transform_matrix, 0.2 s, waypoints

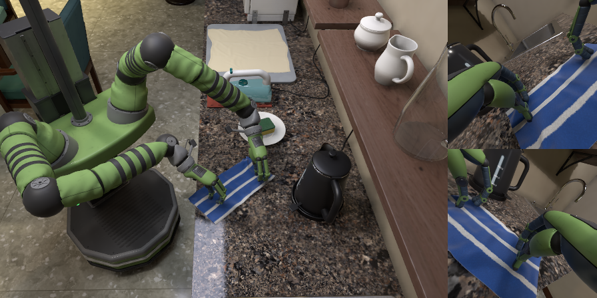R 650 120 23, 31 6 -95, 93 17 31, 22, tips 14 22 146, 23 60 144, 6 59 144. L 698 303 23, 28 -12 -95, -87 39 -31, 23, tips 14 -21 147, 23 -59 143, 6 -60 143. Camera 1096 -303 991, -45 47 -76, 72 70 1
right matrix: -0.184 0.934 0.306 0.650 0.983 0.174 0.061 0.120 0.004 0.312 -0.950 0.023; gripper: 0.022; thumb: 0.014 0.022 0.146; index: 0.023 0.060 0.144; middle: 0.006 0.059 0.144
left matrix: -0.411 -0.866 0.284 0.698 -0.912 0.392 -0.124 0.303 -0.004 -0.310 -0.951 0.023; gripper: 0.023; thumb: 0.014 -0.021 0.147; index: 0.023 -0.059 0.143; middle: 0.006 -0.060 0.143

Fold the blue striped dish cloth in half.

right matrix: -0.089 0.947 0.309 0.637 0.996 0.084 0.027 0.127 -0.001 0.310 -0.951 0.020; gripper: 0.025; thumb: 0.014 0.016 0.146; index: 0.023 0.059 0.143; middle: 0.006 0.059 0.143
left matrix: -0.497 -0.825 0.269 0.706 -0.867 0.474 -0.151 0.304 -0.003 -0.309 -0.951 0.020; gripper: 0.020; thumb: 0.014 -0.022 0.146; middle: 0.006 -0.059 0.143
